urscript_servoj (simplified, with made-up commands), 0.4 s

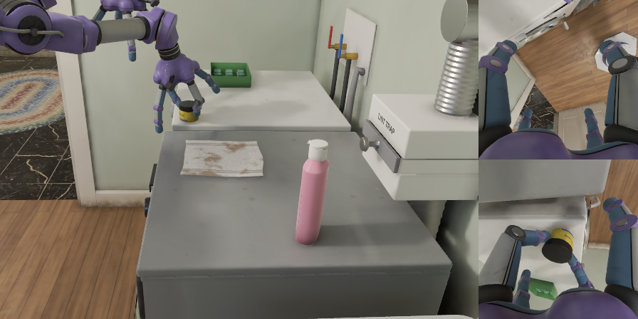R joints 65 -16 21 12 -80 -56, 844 -37 36, 32 3 -95, -9 100 0, 53, tips 0 -35 178, 115 0 177, -1 37 178, -116 0 177. L joints 62 -9 52 56 -154 144, 754 182 195, 0 8 -100, -26 -96 -7, 195, tips 0 110 179, 110 0 179, 0 -110 179, -110 0 179. Camera 151 -1139 529, 56 69 -46, 79 -62 3
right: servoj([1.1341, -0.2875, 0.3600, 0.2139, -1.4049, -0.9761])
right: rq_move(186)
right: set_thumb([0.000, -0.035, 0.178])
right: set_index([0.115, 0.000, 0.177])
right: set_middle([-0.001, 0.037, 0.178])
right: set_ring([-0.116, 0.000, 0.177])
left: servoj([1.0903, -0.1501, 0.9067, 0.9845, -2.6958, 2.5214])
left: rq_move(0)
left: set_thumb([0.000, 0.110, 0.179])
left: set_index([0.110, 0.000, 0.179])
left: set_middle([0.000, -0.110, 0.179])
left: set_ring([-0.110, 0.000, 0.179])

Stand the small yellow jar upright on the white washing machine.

right: servoj([1.1319, -0.2875, 0.3632, 0.2138, -1.4050, -0.9762])
right: rq_move(175)
right: set_thumb([0.000, -0.040, 0.178])
right: set_index([0.116, 0.000, 0.177])
right: set_middle([-0.001, 0.042, 0.178])
